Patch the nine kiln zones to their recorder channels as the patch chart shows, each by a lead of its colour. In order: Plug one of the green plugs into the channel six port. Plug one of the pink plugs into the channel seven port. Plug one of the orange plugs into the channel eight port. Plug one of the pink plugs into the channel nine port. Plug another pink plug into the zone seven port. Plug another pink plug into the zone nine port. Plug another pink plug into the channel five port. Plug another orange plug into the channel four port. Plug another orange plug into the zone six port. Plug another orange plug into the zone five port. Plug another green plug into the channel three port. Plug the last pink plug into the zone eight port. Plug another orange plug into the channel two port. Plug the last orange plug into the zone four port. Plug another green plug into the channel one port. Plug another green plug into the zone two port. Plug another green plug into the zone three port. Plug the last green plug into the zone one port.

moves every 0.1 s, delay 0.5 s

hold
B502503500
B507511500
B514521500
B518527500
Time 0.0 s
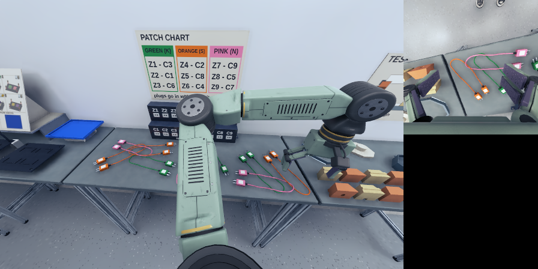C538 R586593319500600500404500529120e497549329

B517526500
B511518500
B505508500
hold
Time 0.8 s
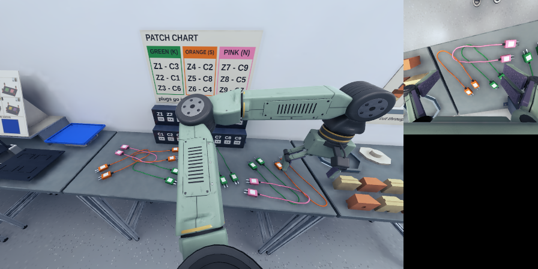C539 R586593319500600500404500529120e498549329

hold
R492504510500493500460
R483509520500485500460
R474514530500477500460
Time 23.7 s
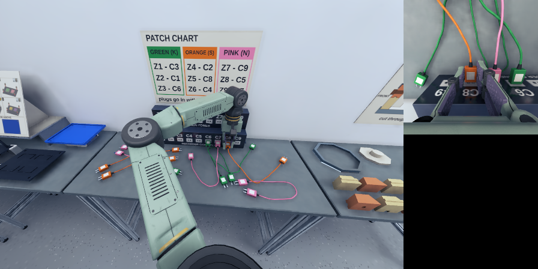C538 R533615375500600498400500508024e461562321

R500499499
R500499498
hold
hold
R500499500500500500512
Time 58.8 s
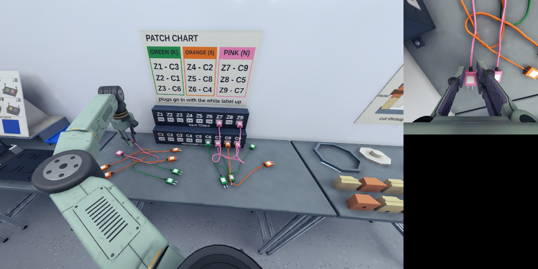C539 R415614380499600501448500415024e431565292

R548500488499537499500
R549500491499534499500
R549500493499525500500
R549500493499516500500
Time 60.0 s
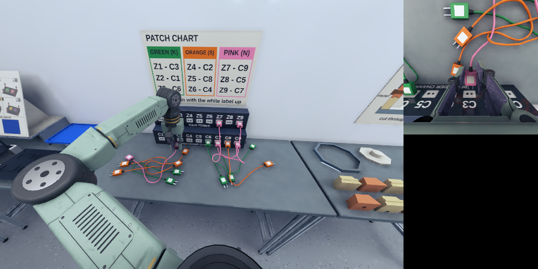C538 R472613368499600501400499507024e429563288

R512511512
R504511511
R500506506
R500502502
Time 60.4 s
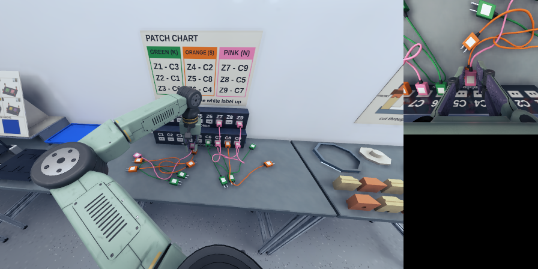C538 R490611365499600501400499507024e433561294

hold
hold
R500500503
R501500505500501500500
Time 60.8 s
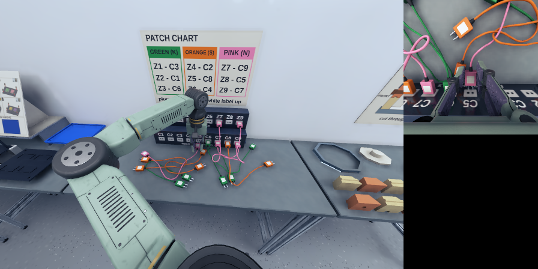C539 R495614369500600500400500506024e437562300

R501500507
R501500508
R500499509
R501500509
R501500510
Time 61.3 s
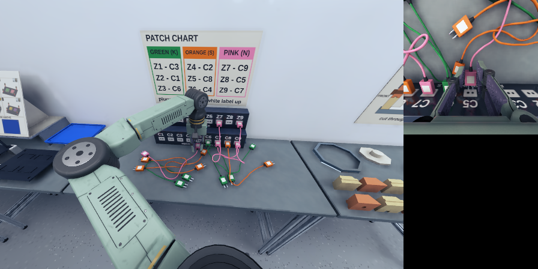C538 R495615370500600500400500506024e438562301

R501500511
R501500511
R502501512
R501501509
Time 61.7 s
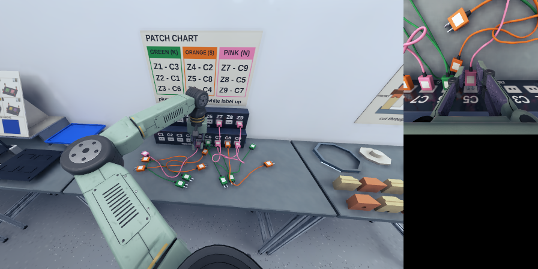C538 R495615373500600500400500507024e439562303

hold
hold
R501501503
R500501499
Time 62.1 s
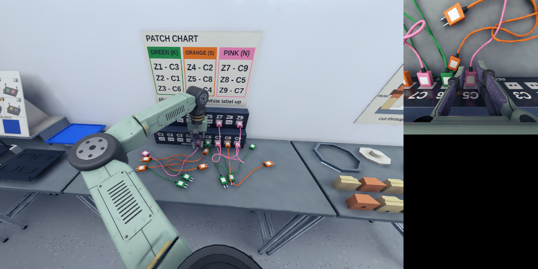C538 R495614376500600499400500507024e441563306

R500500498
hold
hold
R501500499500500500512
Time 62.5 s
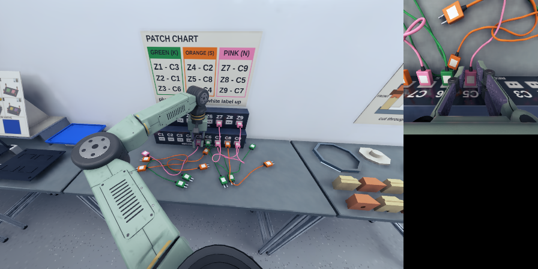C538 R495615376499600498400500507024e441563306

R501500500
R500500501
hold
R500500501
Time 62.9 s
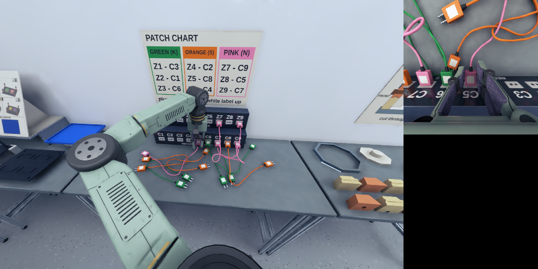C539 R495615375500600500400500507024e440562304

hold
hold
hold
hold
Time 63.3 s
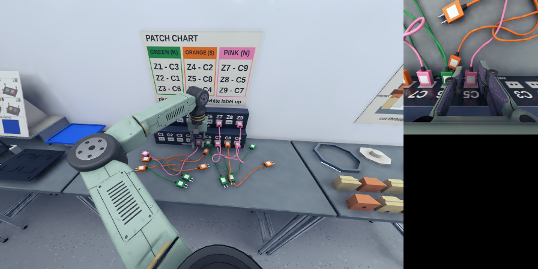C538 R495615376500600500400500507036e440563304

R500489498
R500479495500502500486
R503476486500511500500
R508483477499520499500
R510494471499526500500
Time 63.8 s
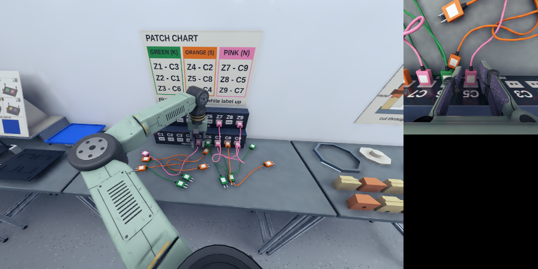C538 R495615376500600500400500507036e441563304

R510505472499526500500
R508512481499519500500
R504514491499510499500
R502510497
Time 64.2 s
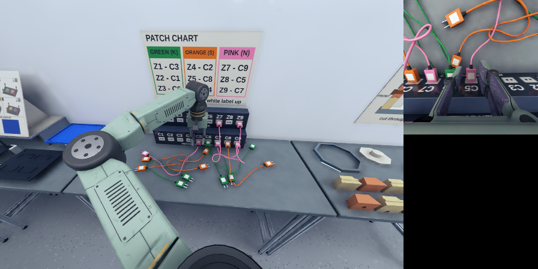C538 R496608373500600501401500513032e440560303

R500504499500501500500
hold
hold
R500509501500503500503
